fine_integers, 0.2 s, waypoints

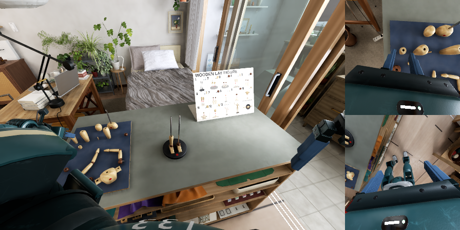R 326 -133 363, 0 0 -100, 0 -100 0, 110. L 222 715 83, 49 31 -81, 52 -86 -1, 35. Base. Head 31 38. Camera 103 44 569, 67 41 -62, 52 -86 0
32623,-13316,36305,-31397,9,-7,11000,22188,71512,8309,-27364,-7569,-8730,3532,0,0,0,5446,6709

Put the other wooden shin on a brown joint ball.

32642,-13304,36304,-31398,10,-5,11000,22924,71841,7110,-27364,-7575,-8728,3533,-33,-2,2,5440,6710
